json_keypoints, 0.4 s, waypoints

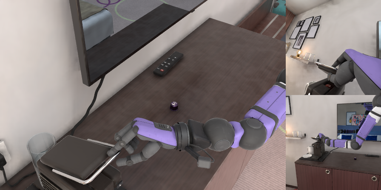R 640 -256 1212, 73 -44 -53, 16 -64 75, 2, tips 15 33 122, 16 64 122, 7 36 87, -8 31 79, -18 32 70. Camera 953 51 1779, -60 -45 -66, -60 80 0
{"arm": {"points": [552.7, -203.7, 1275.3, 638.4, -249.2, 1203.8, 641.9, -263.0, 1220.1], "thumb": [14.9, 33.3, 122.1], "index": [15.6, 63.7, 122.4], "middle": [6.6, 36.1, 86.9], "ring": [-8.4, 31.5, 78.5], "little": [-18.3, 31.9, 70.5]}}

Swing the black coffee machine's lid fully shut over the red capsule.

{"arm": {"points": [554.2, -183.3, 1216.1, 637.1, -235.2, 1146.0, 641.9, -245.9, 1162.4], "thumb": [14.9, 33.6, 122.0], "index": [15.6, 61.7, 122.4], "middle": [6.6, 36.2, 87.0], "ring": [-9.3, 31.0, 77.8], "little": [-18.0, 32.1, 70.9]}}
